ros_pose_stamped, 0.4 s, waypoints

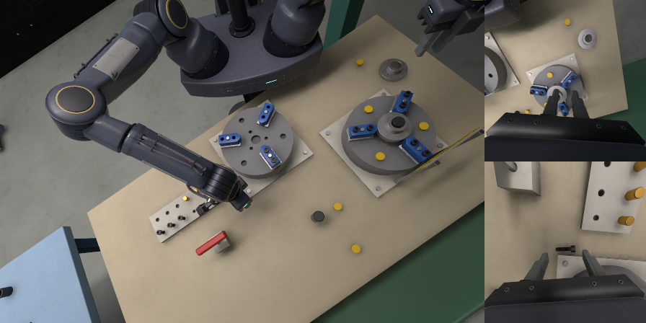R 511 -108 48, -1 1 -100, -82 -58 0, 66. L 303 398 292, 0 -1 -100, 0 100 -1, 24. Base. Camera 638 22 763, -31 -14 -94, 13 97 -19
right_pose: {position: {x: 0.5114, y: -0.1077, z: 0.0485}, orientation: {x: -0.888, y: 0.460, z: 0.005, w: 0.002}}
right_gripper: {position: 0.0665}
left_pose: {position: {x: 0.3026, y: 0.3980, z: 0.2921}, orientation: {x: 0.002, y: 1.000, z: -0.003, w: 0.000}}
left_gripper: {position: 0.0244}
base: {forward: 0.0000, left: 0.0000, turn_left: 0.000}

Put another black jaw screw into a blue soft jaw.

right_pose: {position: {x: 0.5108, y: -0.1082, z: 0.0144}, orientation: {x: -0.888, y: 0.460, z: 0.005, w: 0.002}}
left_pose: {position: {x: 0.3027, y: 0.3980, z: 0.2920}, orientation: {x: 0.002, y: 1.000, z: -0.003, w: 0.000}}
base: {forward: 0.0000, left: 0.0001, turn_left: 0.000}
